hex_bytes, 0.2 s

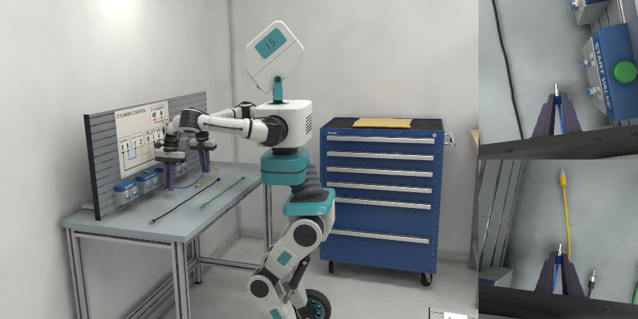R -195 580 2326, 3 98 17, 95 2 -30, 13. L -339 579 2008, -8 98 -16, -91 -1 42, 13. Base. Camera 621, -1 22 97, 100 4 0

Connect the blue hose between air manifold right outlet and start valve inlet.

7D37F567688D7F2710FFF80F7A36807B97FD8F2FFF800800800
